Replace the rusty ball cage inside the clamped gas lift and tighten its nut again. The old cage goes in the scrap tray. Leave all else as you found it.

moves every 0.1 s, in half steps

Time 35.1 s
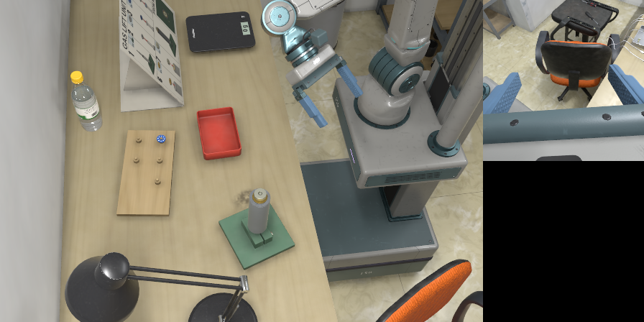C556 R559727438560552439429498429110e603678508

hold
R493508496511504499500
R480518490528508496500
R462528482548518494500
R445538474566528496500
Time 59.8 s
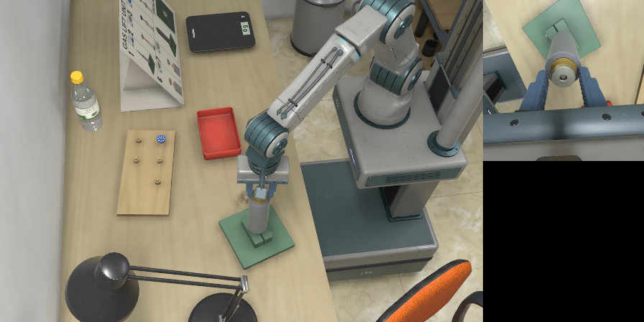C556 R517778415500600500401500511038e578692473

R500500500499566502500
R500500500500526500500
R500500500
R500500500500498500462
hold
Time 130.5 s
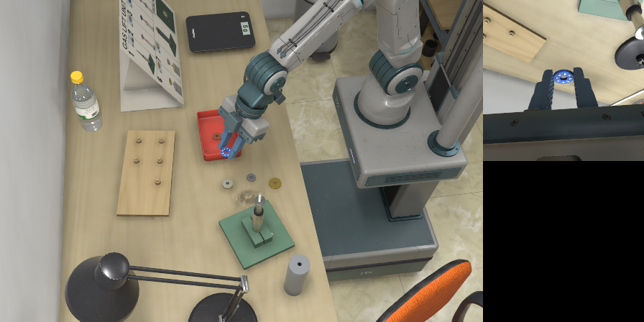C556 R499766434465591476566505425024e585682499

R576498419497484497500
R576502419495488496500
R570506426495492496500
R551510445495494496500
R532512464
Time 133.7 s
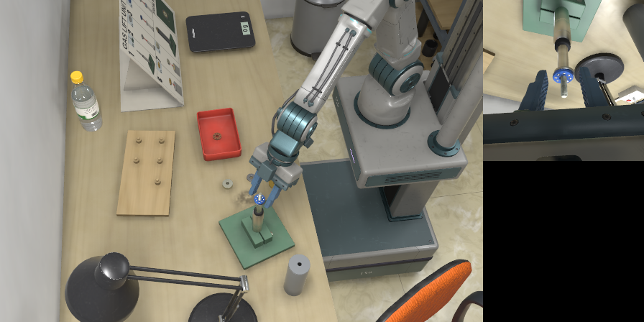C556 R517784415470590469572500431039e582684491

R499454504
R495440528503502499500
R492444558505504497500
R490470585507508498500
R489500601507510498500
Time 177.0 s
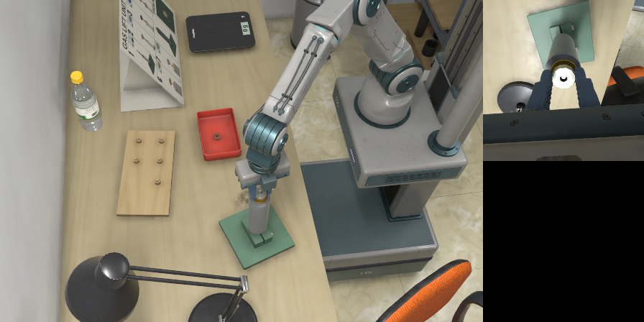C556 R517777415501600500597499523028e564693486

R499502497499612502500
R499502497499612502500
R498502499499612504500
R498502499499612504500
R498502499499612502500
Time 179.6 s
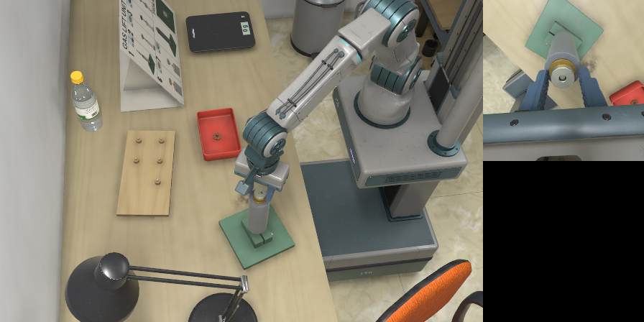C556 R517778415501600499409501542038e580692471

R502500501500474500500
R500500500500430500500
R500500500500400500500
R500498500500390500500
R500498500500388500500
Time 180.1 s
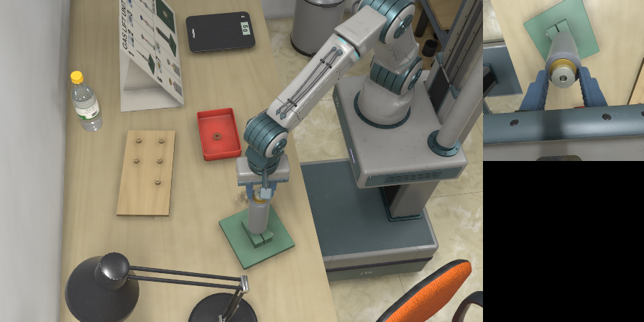C556 R517778414500600499402500480038e578691473

R499500502500386500500
R500500500500388500500
R500500500501388498500e479502519
R500498500501388498500
R497500501501388498500
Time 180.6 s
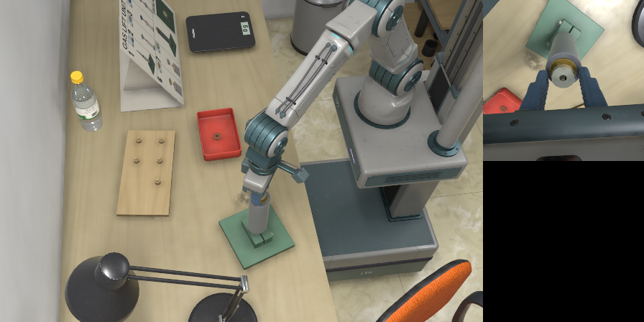C556 R517778415500600499467500406038e573692478

R500500500500388500500
R500500500500388500500
R500500500500388500500
R500500500503388499500
R500500500503388499500
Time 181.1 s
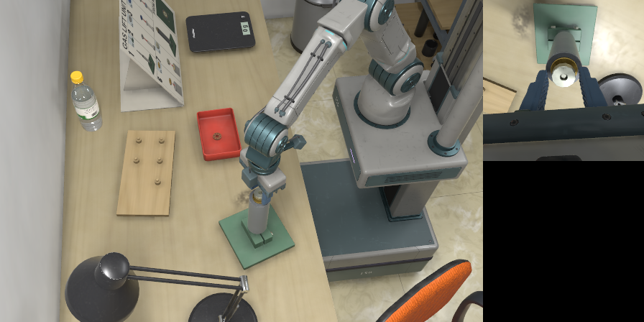C556 R517778415500600500564500423038e569692481

R500498500501388498500
R499498502500388500500
R499500502500388500500
R500500500501388498500
R500500500501388498500
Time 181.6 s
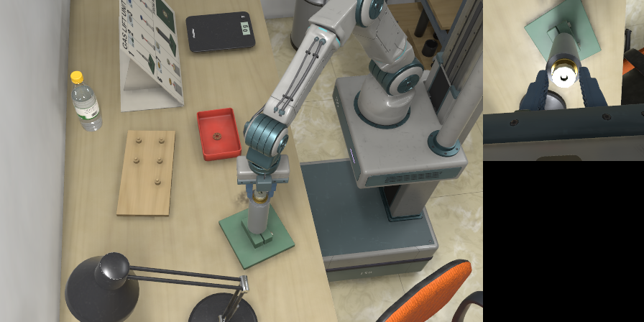C556 R517777415500600500599500515038e564693485

R500500500500388500500
R500500500500386500500
R500500500501386498500
R500500500503388499500e471514520
R500500500500388500500
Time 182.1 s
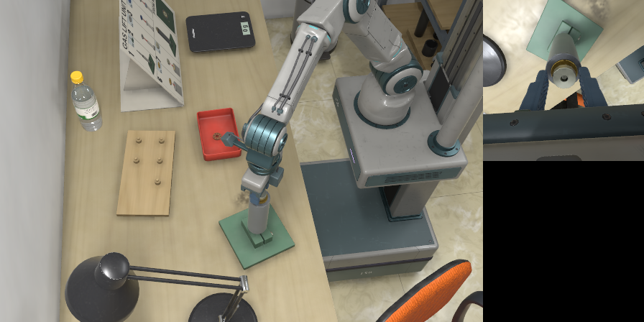C556 R517777415500600500538500593038e558696490

R500500500500388500500
R500500500500388500500
R500500500501388498500
R500500500501414498500
R500500500500456500500
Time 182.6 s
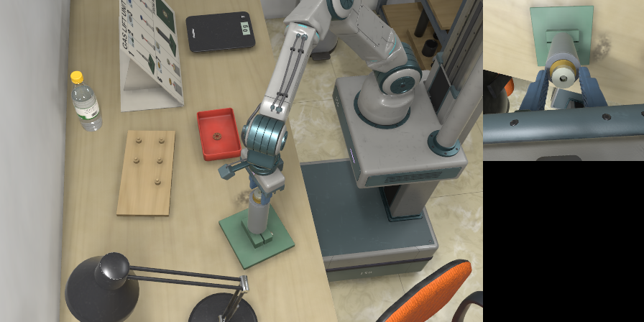C556 R517777415501600500446501584038e551700494

hold
hold
R499500502500502500462
R500500500
hold
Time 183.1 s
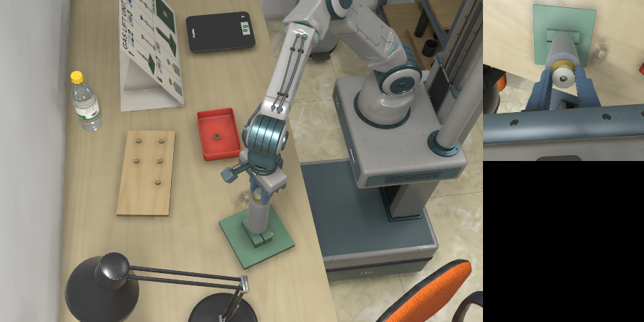C556 R517777415500600499441500581028e551700494

hold
R500500500500524500500
R500500500500568500500
R500500500500600500500
R500500500499612502500
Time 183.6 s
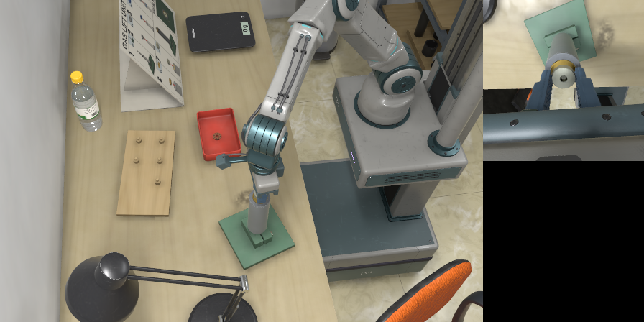C556 R517777415500600500490500599028e554698492

R500500500499612502500
R500500500499612502500
R501500498497612501500
R501500498497612501500
R501500498499612502500
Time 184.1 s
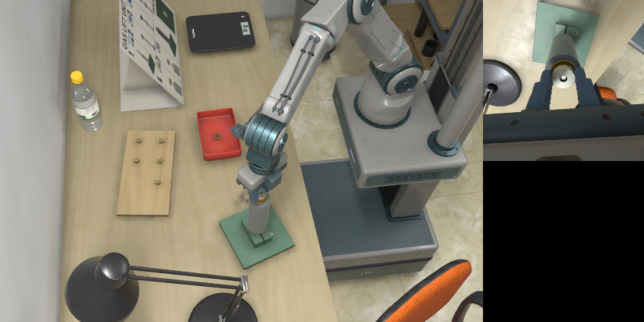C556 R517777415501600500580499560028e561695488

R499500497499612502500
R499500497499612502500
R499500497497612503500
R499500497499614504500
R497500497499614504500
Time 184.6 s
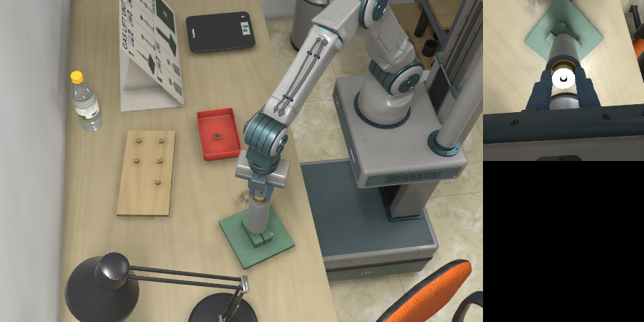C556 R518777415501600500593499462028e567693483

R497500497499612502500
R497500497499612504500
R497500497499612504500
R497500497499612502500
R496502499499612502500
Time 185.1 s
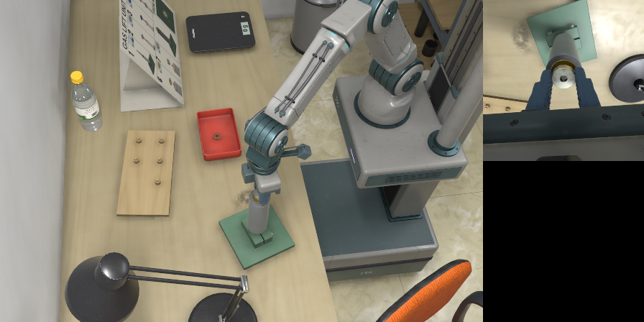C556 R518778415501600499516499401028e571692479

R496502499501612503500
R496502499501612503500
R496502499501612503500
R496502501499612502500
R496502501499614502500
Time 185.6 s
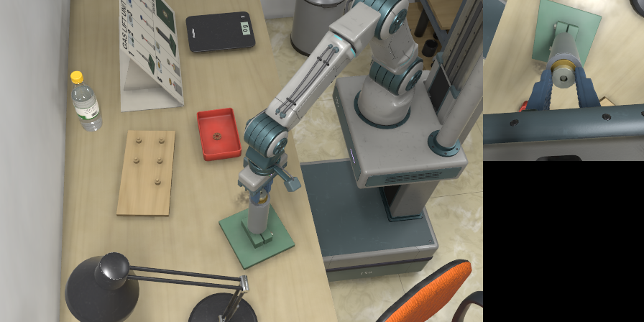C556 R518778414501600499424500435028e575692476

R497502501501614503500
R497502501501612503500
R497502501499612502500
R497502501499612502500
R499502502501588503500
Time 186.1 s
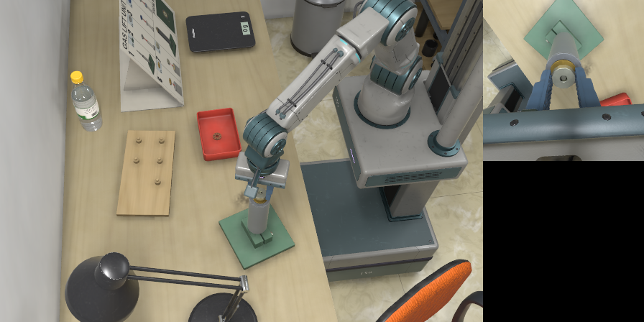C556 R517778414501600499405501531028e579692472

R499502502501544503500
hold
hold
R499502502502500501515
R499502502502500501510
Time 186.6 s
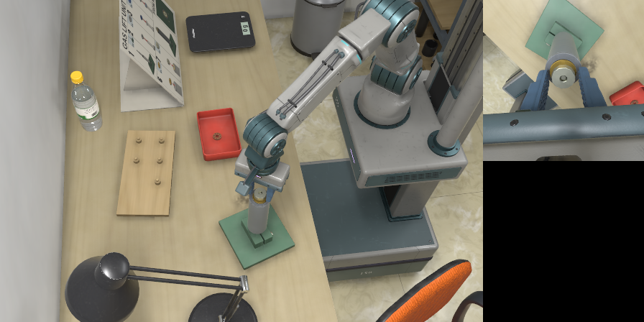C556 R517778414501600500409501542043e580692471

hold
hold
R500498500500492500500
R500500500500454500500
R500500500500412500500
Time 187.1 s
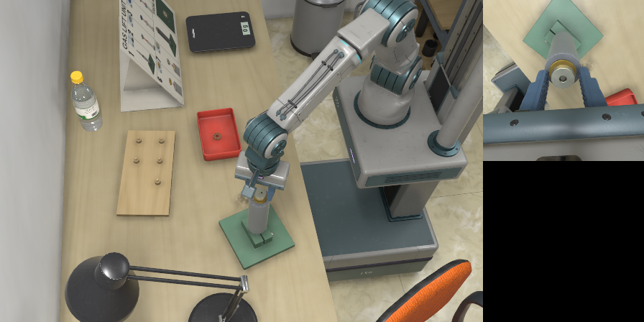C556 R517778414500600500402500520038e579692471

R500500500500392500500
R500498500500388500500
R500498500501388498500
R500500500501388498500
R499500502501388498500
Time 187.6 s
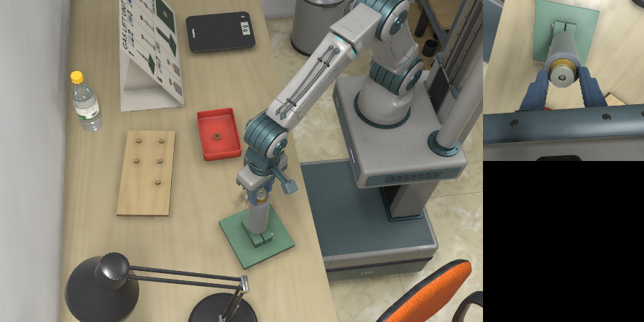C556 R517778414500600500432500427038e576692475

R500500500501388498500
R500500500500388500500
R500500500500386500500
R499498502501388498500
R499500502501388498500e478504518
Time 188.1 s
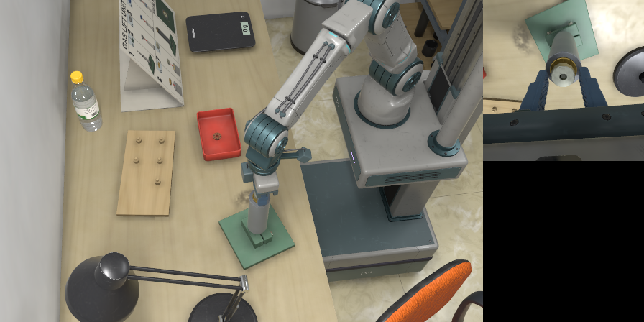C556 R517778415500600500528500404038e572692479

R500500500501388498500
R500500500500388500500
R500498500500388500500
R500500500503388499500
R500500500503388499500
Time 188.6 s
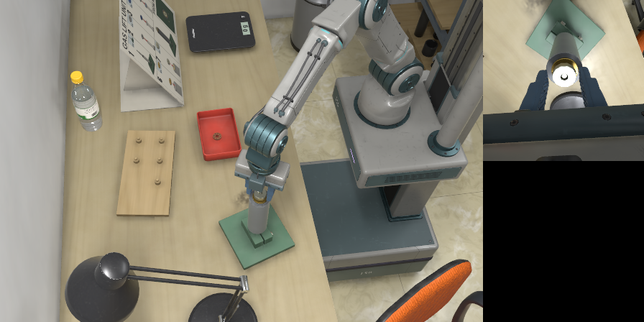C556 R517778414500600500597500474038e567693483

R500500500501388498500
R499500502500388500500
R499500502500388500500
R500500500501388498500
R500500500501388498500
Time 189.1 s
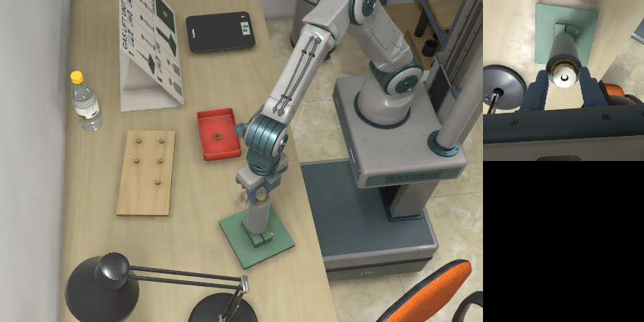C556 R517778415500600500572500569038e562694487

R500500500500388500500
R500498500500388500500
R500500500501388498500e469516519
R500500500501388498500
R500500500500388500500
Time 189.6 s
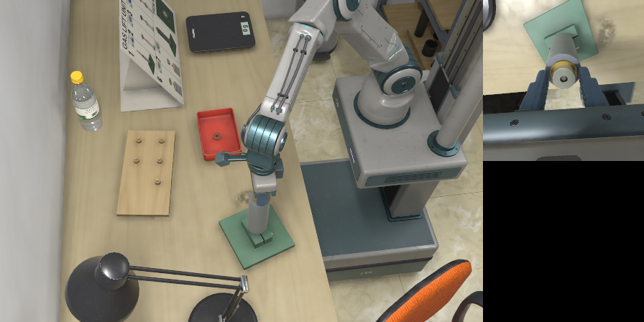C556 R517777415500600499478501598038e555698492

R501500498500394500500
R500500500502432501500
hold
hold
R500500500498500499462
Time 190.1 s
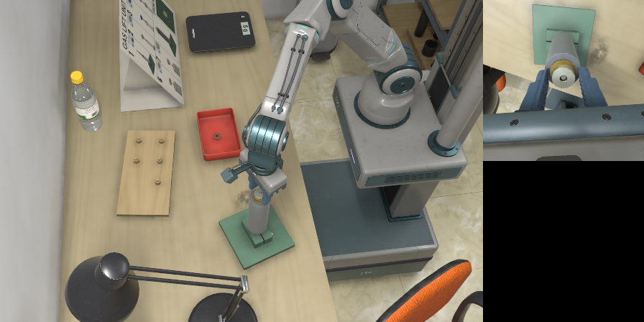C556 R517777415500600500441500581037e551700494

hold
R500500500
hold
R500500500500508500500
R500500500500546500500
R500500500500588500500
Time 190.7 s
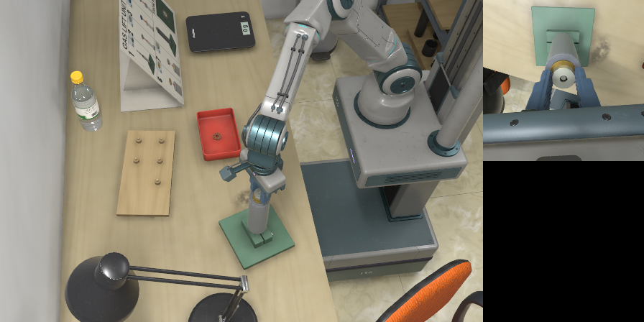C556 R517777415500600499452501588028e552699493

R500500500500608500500
R500500500499612502500
R501502498499612502500
R501502498499612502500
R501502498497612501500
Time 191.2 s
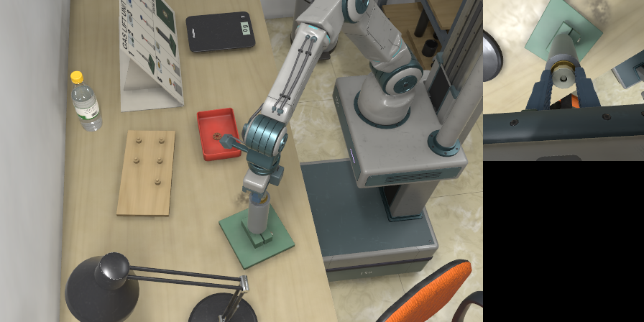C556 R517777415500600500549500587028e559695489

R501502498497612501500
R501502496497612501500
R499502496499612502500
R499502496499612502500
R497502495499612504500
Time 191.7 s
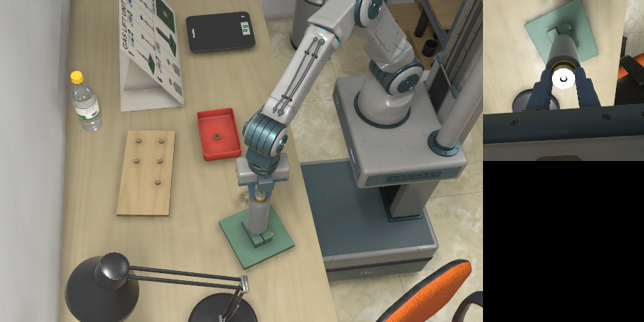C556 R517778415501600500600499503028e565693484

R497502495499614504500
R497502495499614504500
R497502495499612504500
R495502496499612504500
R495502496499612504500
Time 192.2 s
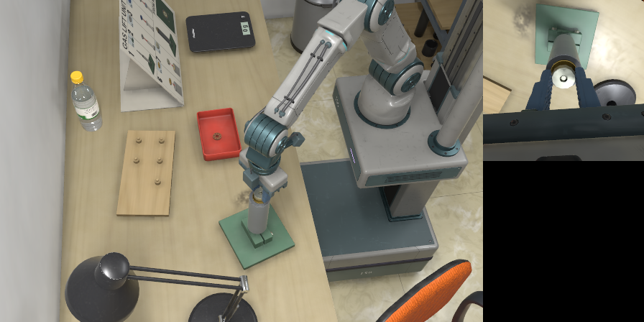C556 R518778415501600500554499416028e570692480

R495502496499612504500
R495502496499612504500
R494502498499612502500
R494502498499612502500
R494502500499614502500
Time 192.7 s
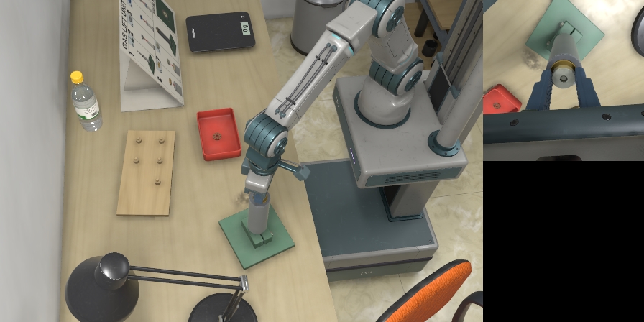C556 R518778414501600499456500410028e574692477

R496502501501614503500
R496502501501612503500
R495502503501612503500
R497502503501612503500
R497502503501612503500
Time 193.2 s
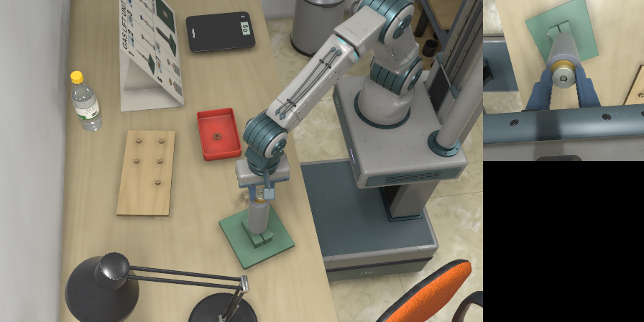C556 R517778414501600499400501492028e578692473

R497502503501606503500
R499502502501568503500
hold
hold
hold
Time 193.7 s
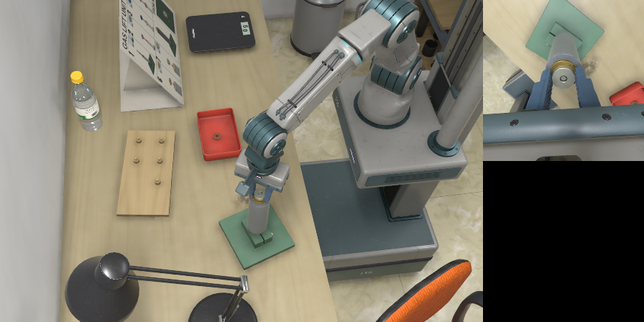C556 R517778414501600499409501541028e580692471

R499502502501500503515
R499502502502500501510
hold
hold
R500500500499474502500
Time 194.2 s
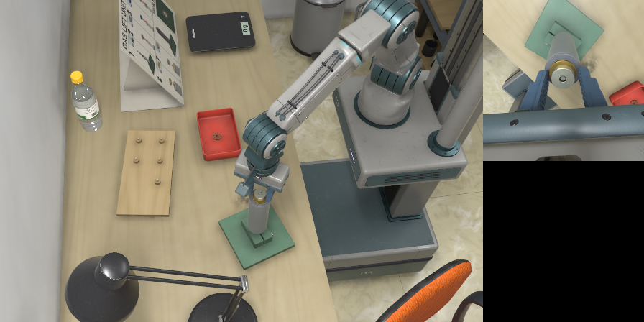C556 R517778414500600500408500540038e580692470

R500500500500432500500
R499500502500400500500
R499500502500388500500
R500498500500388500500
R500498500501388498500
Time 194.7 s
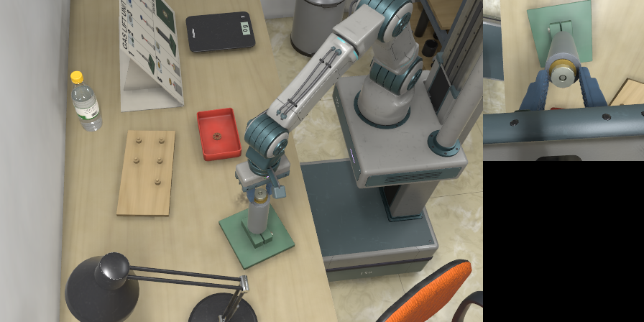C556 R517778414500600500413499451038e577692474

R500500500501388498500
R500500500501388498500
R500500500500388500500
R500500500501388498500e479502519
R499500502501388498500
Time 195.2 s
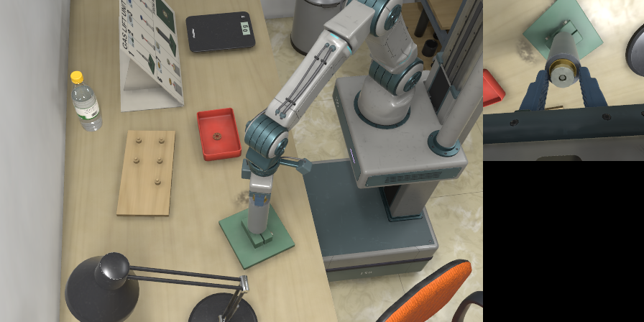C556 R517778414500600500497500400038e573692478

R497500501501388498500
R500500500500388500500
R500498500500388500500
R500498500500388500500
R500500500501388498500
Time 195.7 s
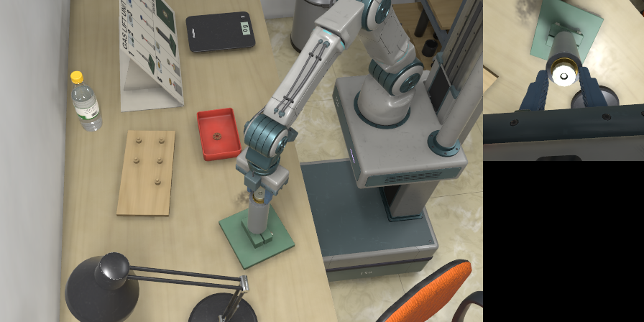C556 R517778414500600499584499446038e568692482

R500500500503388499500
R499500502502388501500
R500500500500388500500
R500500500501388498500
R500500500501388498500
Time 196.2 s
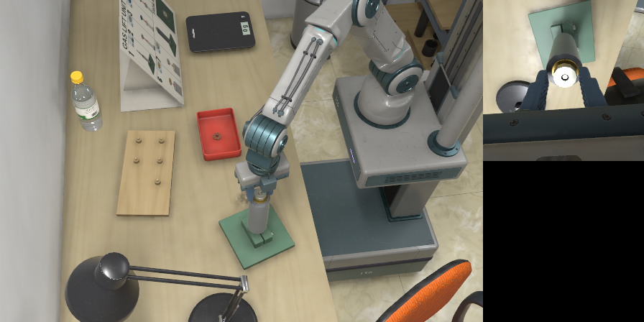C556 R517778415500600500590500544038e563694486

R500500500500388500500
R502500501500388500500
R500500500501388498500e471514520
R500500500503388499500
R497500501500388500500
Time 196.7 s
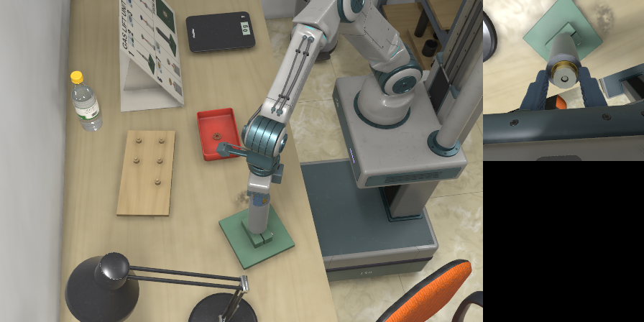C556 R517778415500600500509500600038e557697490

R500498500500388500500
R500500500501388498500
R500500500501412498500
R500500500500456500500
hold
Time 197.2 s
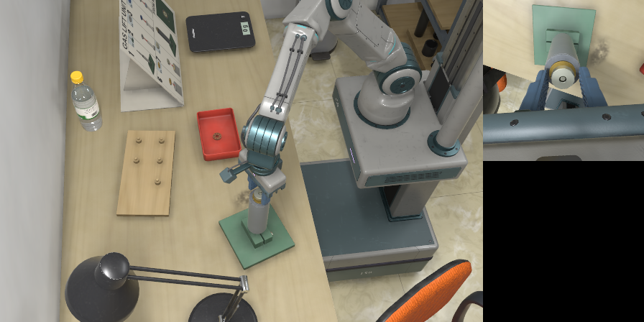C556 R517778415500600499441500581038e551700494

hold
R500500500500500500462
hold
hold
hold
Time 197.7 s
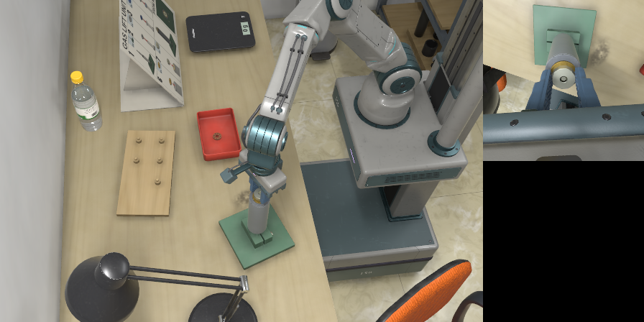C556 R517778415500600499441501581028e551700494

R502500501500526500500
R502500501500568500500
R502500501500600500500
R502502501500612500500
R502502501499612502500
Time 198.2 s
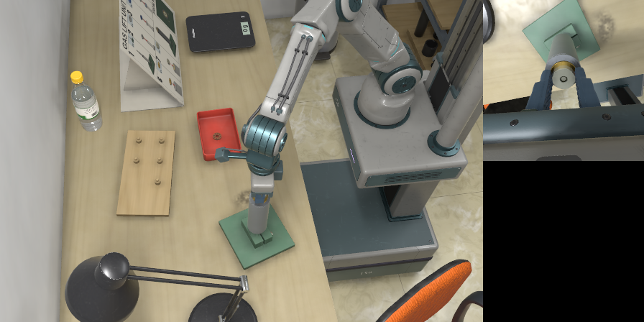C556 R517778415500600500511500599028e556697491

R503502499499612502500
R501502498497612501500
R501502496497612501500
R501502496497612501500
R499502496497614501500
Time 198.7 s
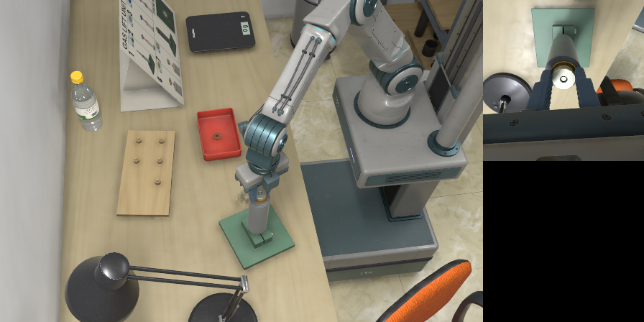C556 R517778415501600500590499543028e562694486

R499502496497614501500
R498502493499612504500
R498502493499612504500
R498502493497612503500
R495502494497612503500
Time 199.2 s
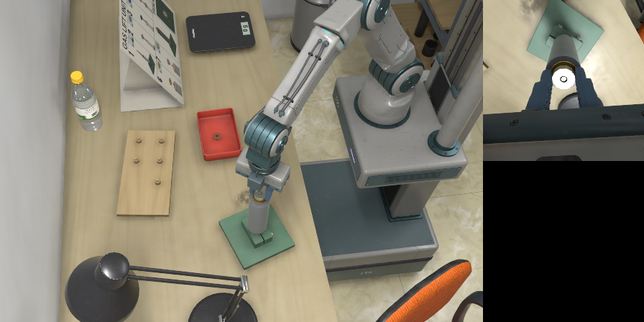C556 R518778415501600500583499445028e568693482

R495502494499612504500
R495502494499614504500
R494502494499614504500
R493502496499612504500
R493502496499612504500
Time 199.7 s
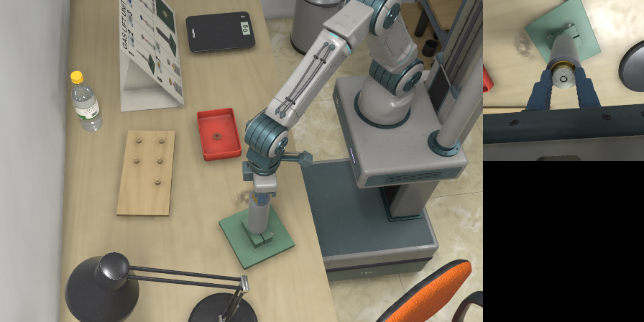C556 R518778415501600500496500400028e572692478

R492502498499614504500
R494502500499614502500
R494502500499612502500
R494504500501612503500
R493504502501602503500
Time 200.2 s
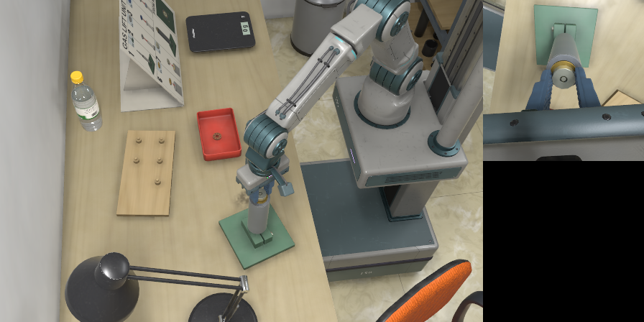C556 R518778414501600499413501451028e576692474

R495504503501580503500
R495502503499564502500
R497502503499558502500
R497502503501546503500
R497502503502526501500
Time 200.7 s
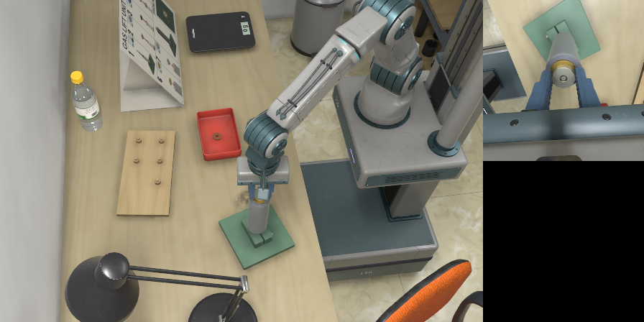C556 R517778414500600499400500498028e578692472

R497504501
hold
hold
R498502499499524502500
R498502499499544502500
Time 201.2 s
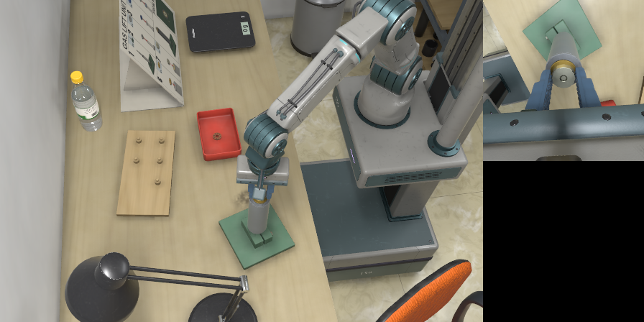C556 R517778414500600499401500510029e579692472

R497502501500536500500
hold
hold
R498502499500502500521
hold
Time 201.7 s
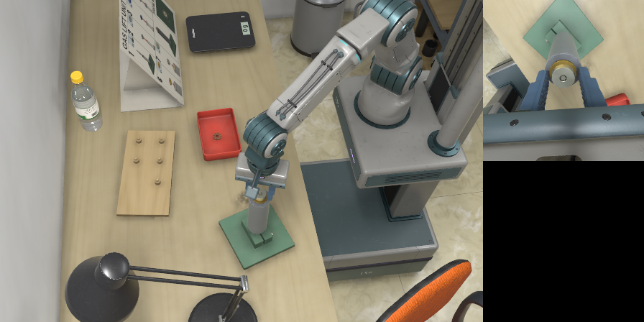C556 R517778414501600499402501521049e579692471

hold
hold
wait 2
R500478500499498502500
R499456502499496504500
R501444503494486506500
